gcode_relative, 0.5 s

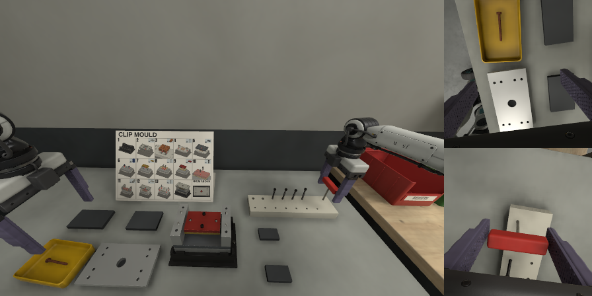R 567 -420 92, 0 0 -100, -100 2 0, 86. L 396 399 175, 0 0 -100, 100 -3 0, 128. Base. Camera 160 -1 527, 86 -1 -51, -1 -100 0

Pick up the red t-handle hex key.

T1 G91 G1 X-0.1 Y-0.3 Z3.2 A0.0 B0.0 C0.0 S65.4
